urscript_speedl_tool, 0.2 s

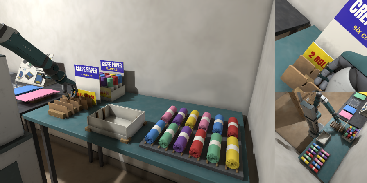R -414 376 1008, -3 100 5, 46 -3 88, 12, tips 15 33 124, 21 61 125, 4 60 125. Base. Camera 432, 0 32 95, 100 0 0

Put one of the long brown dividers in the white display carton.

speedl(in_tool([-0.001, 0.000, 0.021, 0.00, 0.00, 0.00]), a=5)
rq_move(223)
set_thumb([0.000, 0.000, 0.000])
set_index([0.000, 0.000, 0.000])
set_middle([0.000, 0.000, 0.000])
set_base([0.000, 0.000, 0.00])
